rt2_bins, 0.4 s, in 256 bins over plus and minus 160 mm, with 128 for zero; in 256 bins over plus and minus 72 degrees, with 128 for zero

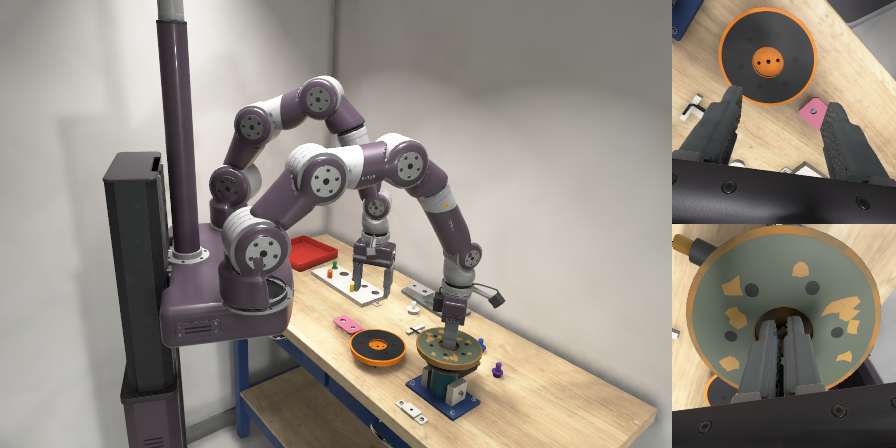R 505 -142 151, -1 0 -100, -52 -86 1, 8. L 377 36 209, 1 0 -100, -80 60 -1, 66. Base. Camera -33 -990 787, 27 90 -35, 96 -27 4

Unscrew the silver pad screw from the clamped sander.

0 128 128 128 128 128 163 255 128 128 128 128 128 128 76 128 128 128
